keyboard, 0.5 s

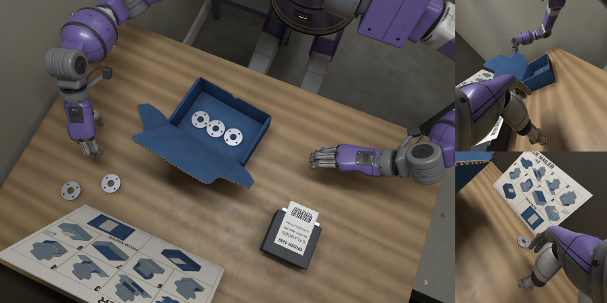R -352 904 317, 0 100 -1, 0 -1 -100, 65, tips 15 7 125, 23 87 125, 6 87 125, -10 40 66. L 262 890 243, -26 97 6, 94 26 -21, 89, tips 15 5 124, 21 -99 125, 4 -99 125, -13 -99 122. Base. Camera 1792, -1 96 29, 100 1 0

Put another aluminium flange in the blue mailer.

L> x1 B 3 -2 0.8
